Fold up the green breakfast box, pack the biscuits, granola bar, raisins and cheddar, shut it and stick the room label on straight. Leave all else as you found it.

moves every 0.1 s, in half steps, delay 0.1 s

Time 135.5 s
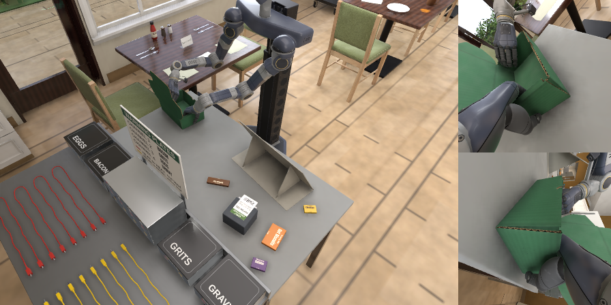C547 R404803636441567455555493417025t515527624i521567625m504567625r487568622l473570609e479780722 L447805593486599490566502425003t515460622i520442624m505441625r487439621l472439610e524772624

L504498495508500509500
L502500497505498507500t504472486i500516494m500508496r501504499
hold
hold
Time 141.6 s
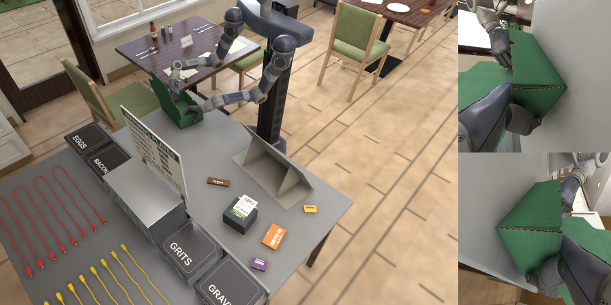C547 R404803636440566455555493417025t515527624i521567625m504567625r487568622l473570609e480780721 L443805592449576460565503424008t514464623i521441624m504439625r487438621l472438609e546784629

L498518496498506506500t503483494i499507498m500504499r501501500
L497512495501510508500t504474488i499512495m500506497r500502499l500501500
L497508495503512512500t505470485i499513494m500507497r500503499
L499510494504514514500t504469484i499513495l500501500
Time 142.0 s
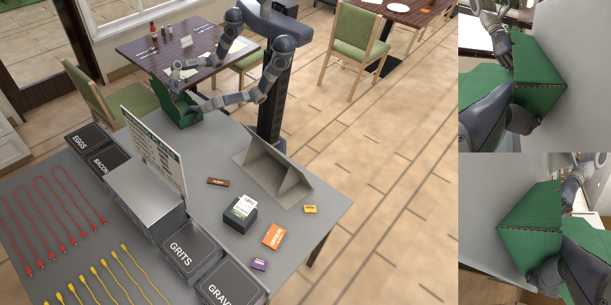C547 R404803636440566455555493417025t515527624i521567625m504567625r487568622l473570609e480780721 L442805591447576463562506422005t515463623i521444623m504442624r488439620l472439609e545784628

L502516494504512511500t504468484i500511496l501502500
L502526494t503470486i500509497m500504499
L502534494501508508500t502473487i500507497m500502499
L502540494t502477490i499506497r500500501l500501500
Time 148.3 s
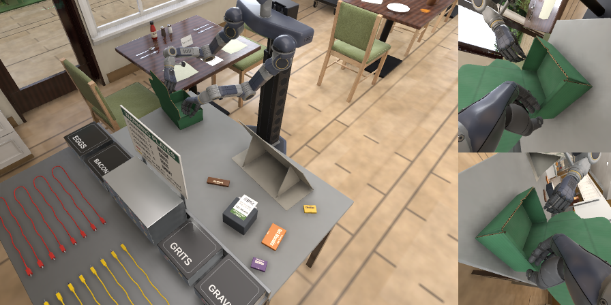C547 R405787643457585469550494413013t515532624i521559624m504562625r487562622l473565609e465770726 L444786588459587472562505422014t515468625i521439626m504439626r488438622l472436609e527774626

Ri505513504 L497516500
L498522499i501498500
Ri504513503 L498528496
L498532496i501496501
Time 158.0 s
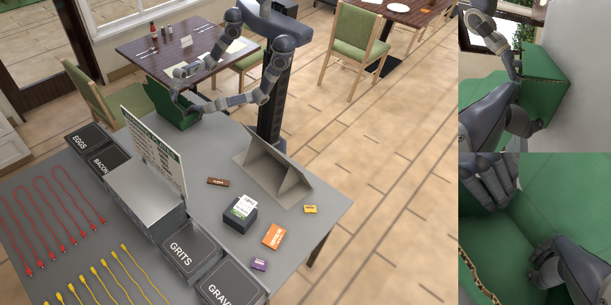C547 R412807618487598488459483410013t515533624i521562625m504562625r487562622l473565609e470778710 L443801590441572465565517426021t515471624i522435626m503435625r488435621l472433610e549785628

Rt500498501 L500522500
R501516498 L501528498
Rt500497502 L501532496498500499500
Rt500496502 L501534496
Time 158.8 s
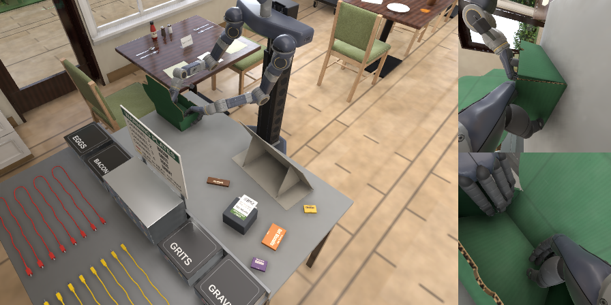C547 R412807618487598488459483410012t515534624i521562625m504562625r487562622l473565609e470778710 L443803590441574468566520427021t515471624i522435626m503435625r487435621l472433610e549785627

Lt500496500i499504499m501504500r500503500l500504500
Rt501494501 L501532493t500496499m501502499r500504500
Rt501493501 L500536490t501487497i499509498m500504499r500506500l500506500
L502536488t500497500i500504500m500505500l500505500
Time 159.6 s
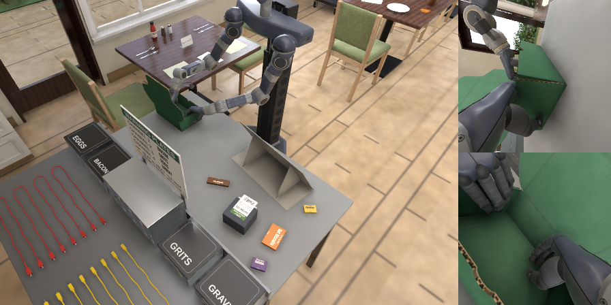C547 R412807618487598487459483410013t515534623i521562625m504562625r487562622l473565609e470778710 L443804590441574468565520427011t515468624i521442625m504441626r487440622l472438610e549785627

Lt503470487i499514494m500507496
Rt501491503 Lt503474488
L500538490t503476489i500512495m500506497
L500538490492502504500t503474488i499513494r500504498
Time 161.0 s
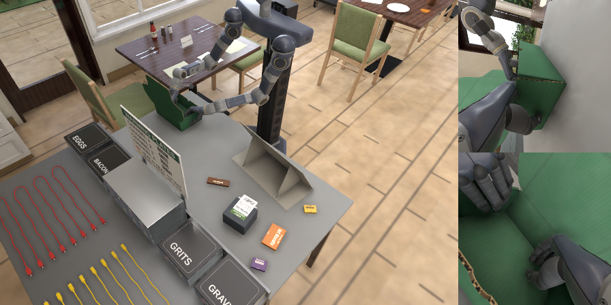C547 R412807618487598487459483410015t516532624i521562625m504562625r487562622l473565609e470777710 L443803590442575467565518426004t516463623i521444625m504443625r487441622l473438610e548785627

hold
L499498494494502501500t501483493i499509496m500504498r500502499l500501500
L501494496492504497500t500501500i500501500m500501500r500501500l500500499
L500494497491506495500t500502500i500499500m500499500r500498500l500498500e483494505
Rt499492502 L500494497488508496500t500501500r500499500l500499500
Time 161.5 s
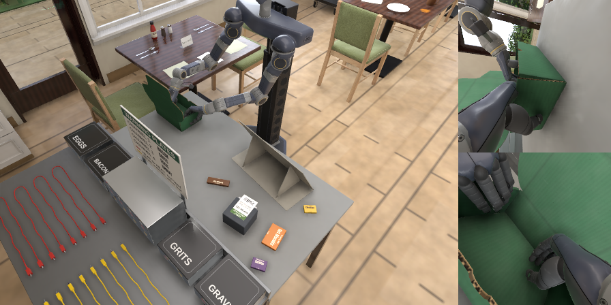C547 R412807618487598488459483410015t516531624i521562625m504562625r487562622l473565609e470778710 L443803590444576466563512423007t516464624i521442626m504442625r487440622l473438609e546784627

L500498497490508497500r500499500l500499501
L501500498494504498500t499502501i500501500m500504500r500505500l500504500
L501502498l500506500
L501504498t499501500m500499500r500506500l500507499
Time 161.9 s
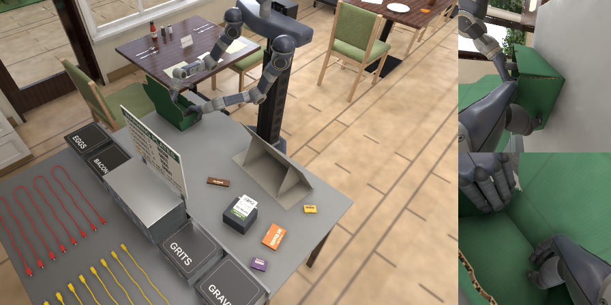C547 R412807618487598488459483410015t515532624i521562625m504562625r487562622l473565609e470778710 L443803590445575465560507421009t516466624i521441626m504443626r487443622l473440610e544783627

Lt501487496i499508497m500502498r501503499
Lt503474489i499514494m500506496r501505498
Lt504467484i499518492m500509496r501506497
Lt504469484l501502499
Li498518492l501503499
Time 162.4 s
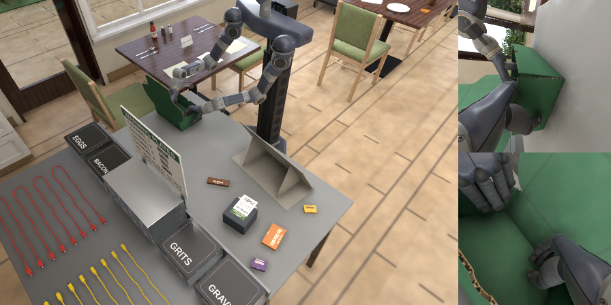C547 R412807618487598488459483410015t515532624i521562625m504562625r487562622l473565609e470778710 L443803590444575465560507420003t516462623i521443625m504443624r487444622l473443609e544783627

hold
Lt503470485l500502500
Lm501508496
L501504498
L502510497l501503499
L502516497
L502522497
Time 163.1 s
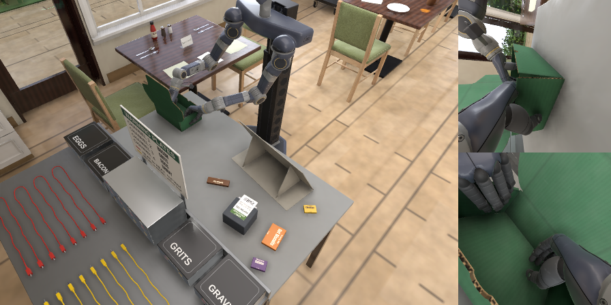C547 R412807618487598487459483410015t515532624i521562625m504562625r487562622l473565609e470778710 L443803590444575465560507420003t515462623i520443625m504443624r487444622l472443609e544783627

Rt499492502 L502530497
L502536497t504469484r501505498
L502540497
Rt500491501 L502542497
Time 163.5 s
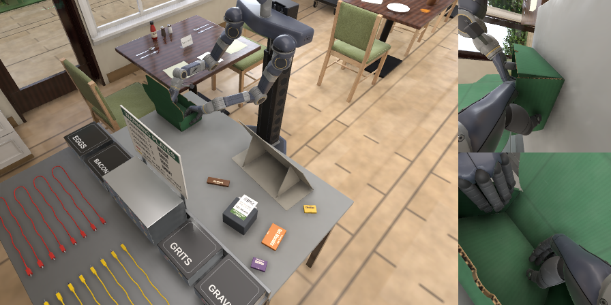C547 R412807618487598487459483410014t514533625i521562625m504562625r487562622l473565609e470777710 L443803590444575465561508421003t514462623i520444625m504444624r487444622l472443609e545783627

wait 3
Rt501491502
hold
Lt504476490i500514495m500506498r500504499l501502500
Rt501490502 L501540496t501492497i500505498m500502499r500501500l500501500
L501536496t500501500i500499500m500499500r500499500l500499500
L501526496t500502500i500498500m500498500r500498500l500498500
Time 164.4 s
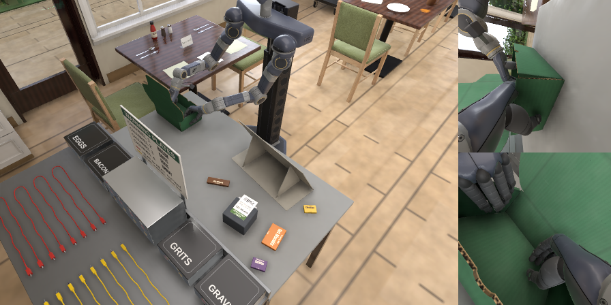C547 R412807618486598487459483410014t514533624i521562625m504562625r487562622l473565609e470778710 L443803590445576466561509421005t513463623i520443625m504443625r487443622l471442610e544783627

Rt502490502 L500514497t501500500i500499500m500499500r500499500l501499500
L500504497t501501500i500499500m500499500r500498500l500498500
L498494499t501507500i500493500m500494500r500491500l500491500
L498486499t501510501i500491500m500492501l500491500
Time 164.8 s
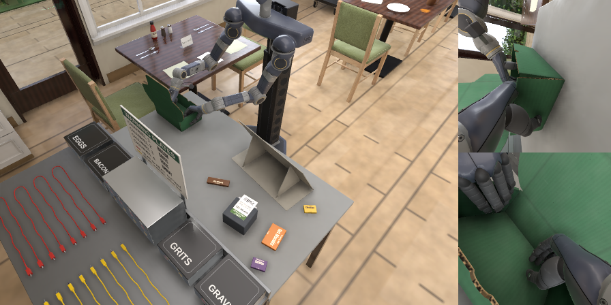C547 R412807618487598487459483410015t516532624i521562625m504562625r487562622l473565609e470778710 L443803590446577466561508421009t514465623i520440625m504441625r487441622l471440610e544783627

L500482500t501507501i501493500l501493500
Rt500492502 L500486500i501498500m500497500l501496499
Lm500499500
Ll501499500
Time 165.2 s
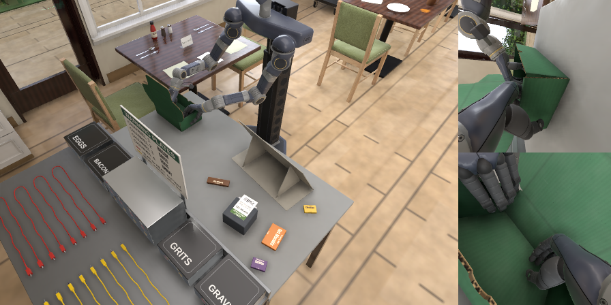C547 R412807618487598488459483410015t516532624i521562625m504562625r487562622l473565609e470778710 L443800590445575465560507421025t515473624i521433625m504434625r487433622l472431609e544783627

Rt500493502
hold
hold
hold
L500502500
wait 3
R503494502t500493501 L498474499501498498500
R506466502 L498446499502496497500e470484509
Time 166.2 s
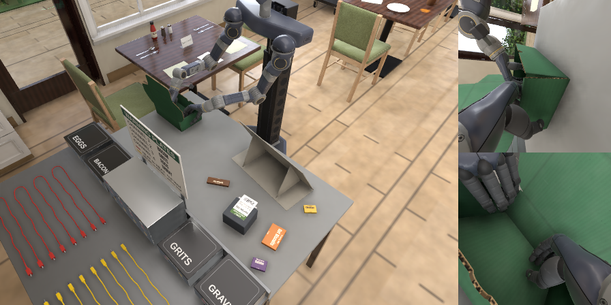C547 R412806618487598488459483410015t515532625i521562625m504562625r487562622l473565609e470778710 L442800590444575465560507421025t515473624i521433625m504433625r487433622l473430609e544783627

R509430502t500497500 L500416500507486491500e452474515
R512408507t500504499 L508402503512472484500e442466518
R518398512500502500500t500506499 L533406503518460481500e454470522
R526398518 L558420500519456479500e470476522
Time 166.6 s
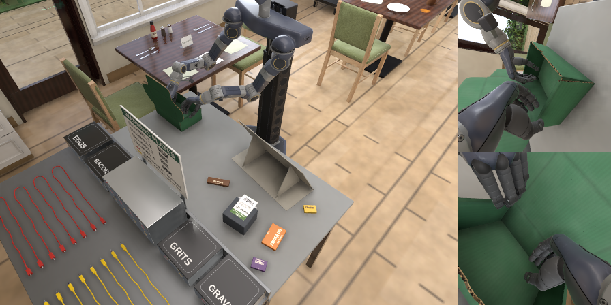C547 R413791619487598488459484410018t515528625i521562625m504562625r487562622l473565609e465774711 L443782590457582463572507431025t515473624i521433625m504433625r487433622l473430609e533777631

R542414534504504501500 L575430496518454481500e477478523
R560434550507508501500 L583434495519452482500
R570450560510512500500 L595440493519452482500
R573458566511512499500 L604448491517456485500
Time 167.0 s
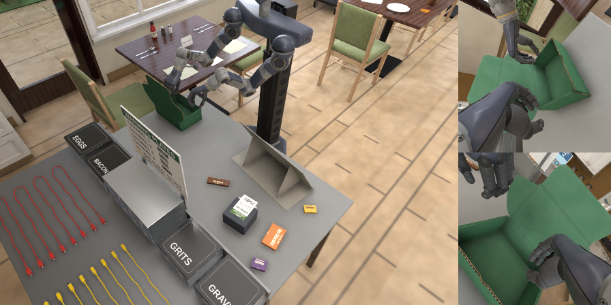C547 R421775626486599491456485411015t515531625i521562625m504562625r487562622l473565609e463772713 L458769589478591464590504457025t515473624i521433625m504433625r487433622l473430609e529773635

R575460567511512499500e505500517 L612462484516464490500
R576462565511512499500e498496516 L617476478515470494500
R570466563513512500500 L612482472510474497500e474470526
R565468559510510500500 L605486471510476497500e447420570
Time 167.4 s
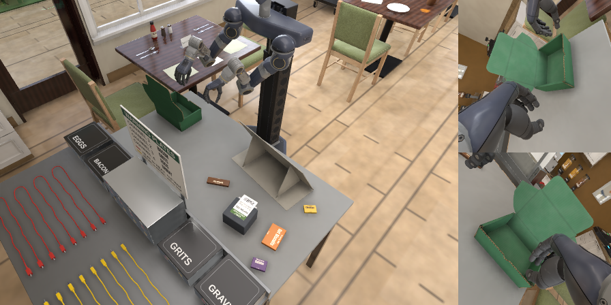C547 R437766641486599499448491415015t515531625i521562625m504562625r487562622l473564609e465773716 L482760587494596472599502485025t515473624i521433625m504433625r487433622l473430609e526771635

R560468556510510500500e477478510 L603488477511478496500e427380575
R560470556511510499500e458460518 L606490479511478496500e423364546
R554472548508508499500e445440533 L596490479508480496500e428374510
R546476539507508498500e440420550 L580492479507484495500e442392482
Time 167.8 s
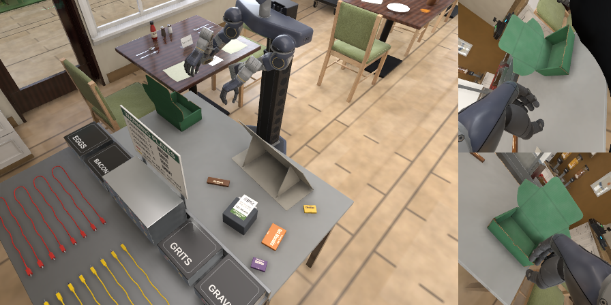C547 R451759655485599507441497420015t515531625i521562625m504562625r487562622l473564609e458765722 L507757581499598481600502505025t515473624i521434625m504433625r487433622l473430609e509742647

R532486528507506498500e455430541 L555494485504490495500e465430477
R516494512e482466519 Le484470488
L507500495498500499500
L502500497
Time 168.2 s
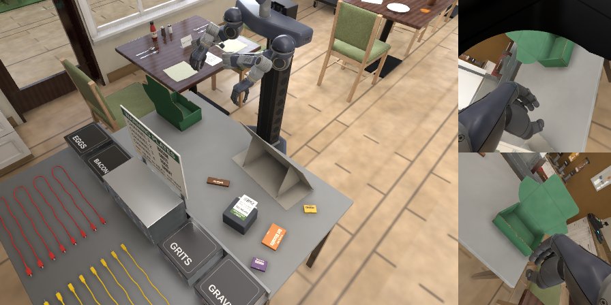C547 R456756660486598511438500422015t515531625i521562625m504562625r487562622l473564609e452756727 L516756580502599484599500512025t515473624i521434625m504433625r487433622l473430609e504733644

hold
hold
hold
L504498498
hold
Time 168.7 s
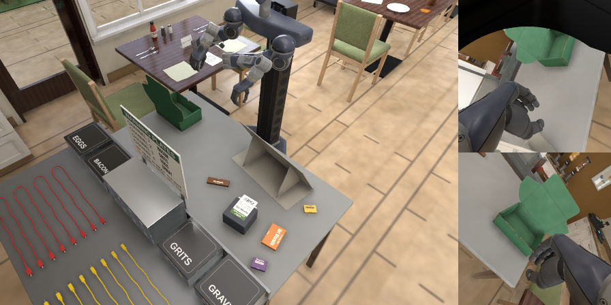C547 R456756660486598511438500422015t515531625i521562625m504562625r487562622l473564609e452756727 L516756579502599483599500512025t515473624i521434625m504433625r487433622l473430609e504733644

L504500498
hold
hold
Li500499500
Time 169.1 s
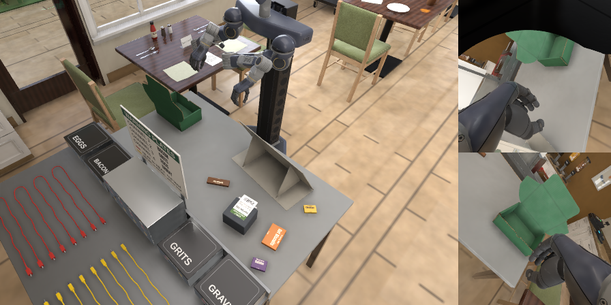C547 R456756660486598511438500422015t515531625i521562625m504562625r487562622l473564609e452756727 L517756579502599483599500511025t515473624i521433625m504433625r487433622l473430609e504733644

Lt500505501i501493502m500497500r501501499
Lt500517502i501480503m500486502r501513491l501505499
Lt500529501i502469501m501473502r502524474l505522487
Lt500532498i502471497m502468500r502524456l507530468
Lt500523497i502482496m502475498r502511459l504522460
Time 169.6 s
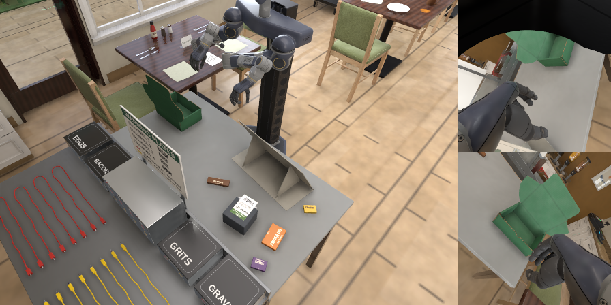C547 R456756660486598511438500422015t515531625i521562625m504562625r487562622l473564609e452756727 L517756579502599483599500511081t515501626i523402627m505407628r489458594l478454594e504733644

Lr501502474l501507466
Ll500500483
Li500497499r500500496l500499493
hold
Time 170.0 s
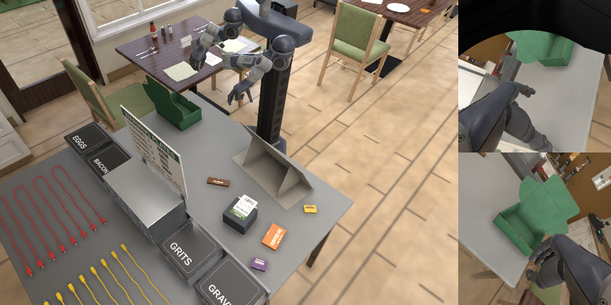C547 R456756660486598511438500422015t515531625i521562625m504562625r487562622l473564609e452756727 L517756579502599483599500511096t515512623i524395625m506394626r490460567l479461561e504733644

Rt499495501i500508502m500503501r500499499
Rt499481502i501522503m500515502r501488491l502493497
Rt500466501i502532501m501527503r502480473l505480485
Rt500464498i502531498m502536500r503480455l507474466
Rt501475496i502522496m502527498r502491458l504484457
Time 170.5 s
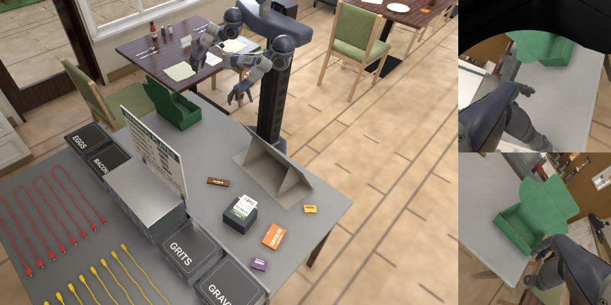C547 R456756660486598511438500422065t515506627i523589628m504583629r489544601l477548599e452756727 L517756579502599483599500511096t515512623i524394624m506394626r490460567l479461560e504733644

Ri501512497m502517497l501496469
Rm501507498r500501494l499502486
Rr500500498
Rt500499500l500500498
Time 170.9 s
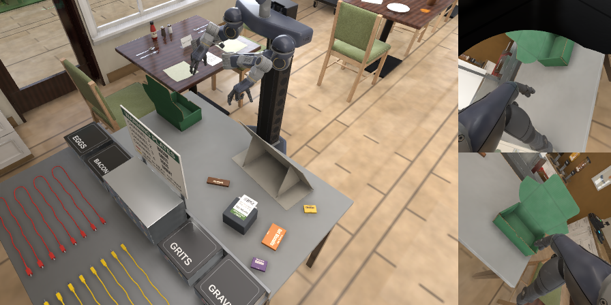C547 R456756660486598511438500422096t515489623i524606624m506605626r491539568l479539561e452756727 L517756579502599483599500511096t515512623i524394624m506394626r490460567l479461560e504733644

Rr500501497 B500503500
B499507500
B498512500
B498516500
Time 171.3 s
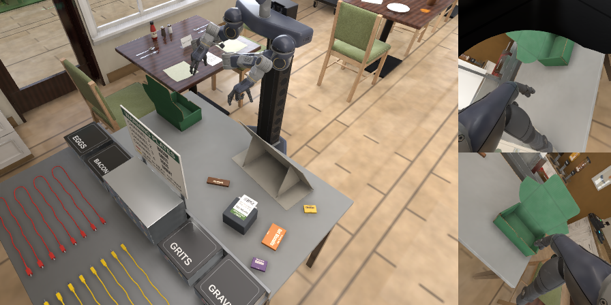C547 R457756659486598511438500422096t515488623i524606624m507606625r491540566l479539559e454756724 L518756578503598483599499511096t515512623i524394624m506394626r490460567l479461560e506733641

B498521500
B497526501
B496530501
B496534500
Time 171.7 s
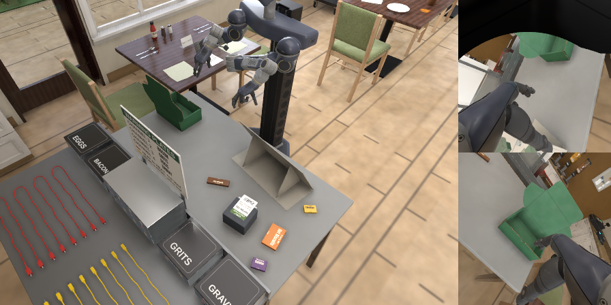C547 R463756652486598511438500421096t515488623i524606624m507606625r491540566l479539559e459756719 L524756572502599483599500512096t515512623i524394624m506394626r490460567l479461560e511733636

B495538500
B494542501
B494546501
B494550501
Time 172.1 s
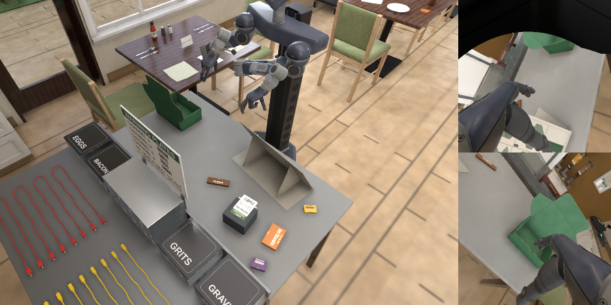C547 R475756640486598511438500421096t515488623i524606624m507606625r491540566l479539559e470756707 L535756560502599483599500512096t515512623i524394624m506394626r490460567l479461560e522733624

B494554501
B493557501
B493559500
B492562500
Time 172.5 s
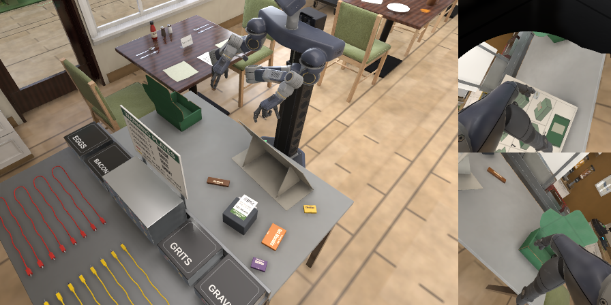C547 R491756623486598511438500421096t515488623i524606624m507606625r491540566l479539559e486756689 L552756543502599483599500512096t515512623i524394624m506394626r490460567l479461560e538733607

B492564501
B492567501
B491569501
B491570501
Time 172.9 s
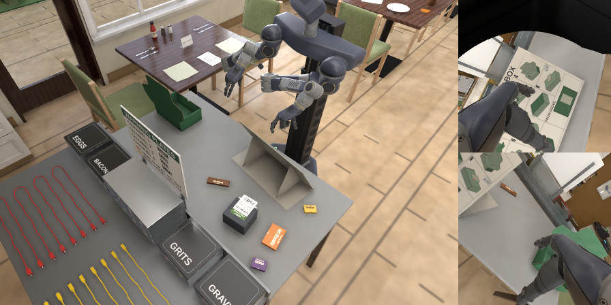C547 R513756600486598511439500421096t515488623i524606624m507606625r491540566l479539559e511756663 L574756520502598483599500512096t515512623i524394624m506394626r490460567l479461560e563733581

B491571501
B491573501
B491574501
B491574501
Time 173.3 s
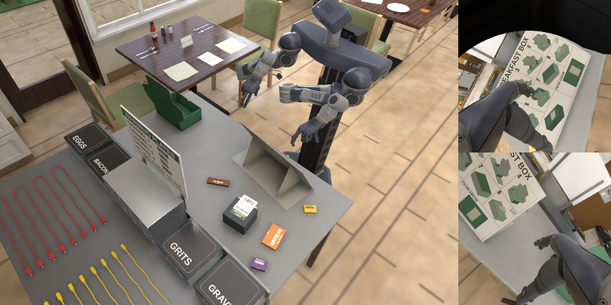C547 R535756577486598511439500421096t515488623i524606624m507606625r491540566l479539559e533756640 L596756497503599483599500513096t515512623i524394624m506394626r490460567l479461560e586733558

B491575501
B490575501
B490574501
B491573501
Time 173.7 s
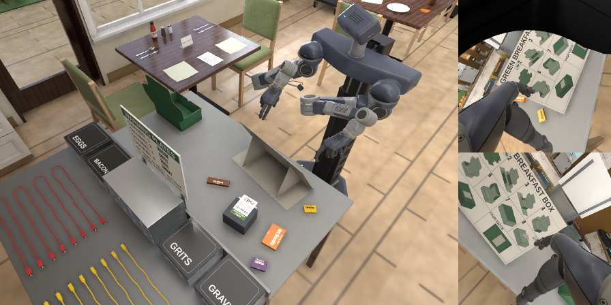C547 R555756556486598511439500421096t515488623i524606624m507606625r491540566l479539559e550756622 L617756476503599483599500513096t515512623i524394624m506394626r490460567l479461560e603733540

B491572501
B491571501
B491570501
B492568501
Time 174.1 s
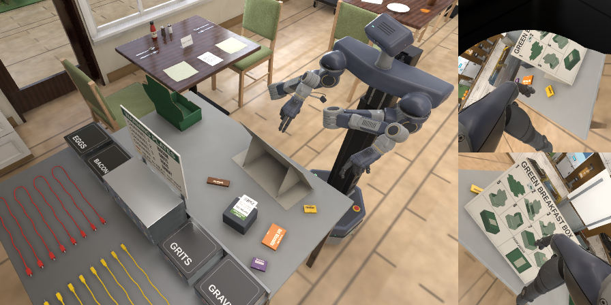C547 R578756533486598511439500421096t515488623i524606624m507606625r491540566l479539559e572756599 L639756453503599483599500513096t515512623i524394624m506394626r490460567l479461560e625733517

B492566501
B492563501
B492560501
B493558501
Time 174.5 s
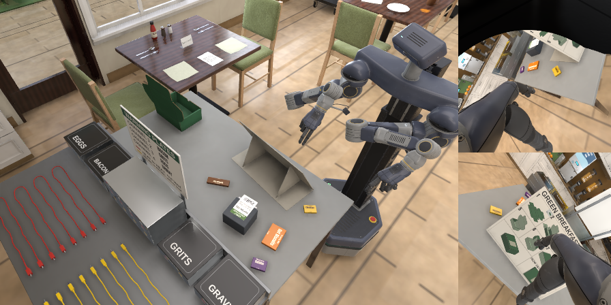C547 R601756509486598511440500420096t515488623i524606624m507606625r491540566l479539559e597756573 L663756429503599483599500513096t515512623i524394624m506394626r490460567l479461560e651733491

B493555501
B494551500
B494548500
B495544501
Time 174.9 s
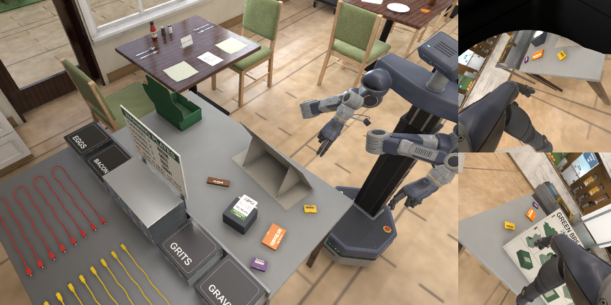C547 R617756492486598511440500420096t515488623i524606624m507606625r491540566l479539559e613756557 L679756412503599483599500514096t515512623i524394624m506394626r490460567l479461560e667733475

B495540501
B495536501
B496532500
B497528500
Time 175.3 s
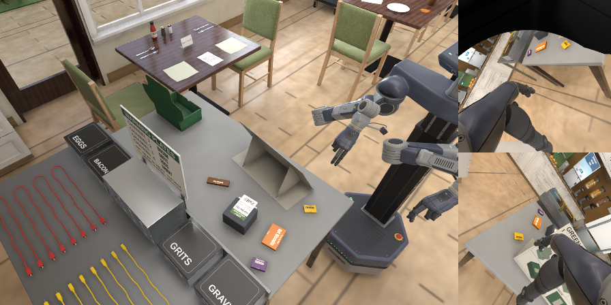C547 R628756481486598511440500420096t515488623i524606624m507606625r491540566l479539559e622756547 L690756401503599483599500514096t515512623i524394624m506394626r490460567l479461560e676733466

B497524500
B497519500
B498514500
L502498504 B499509500
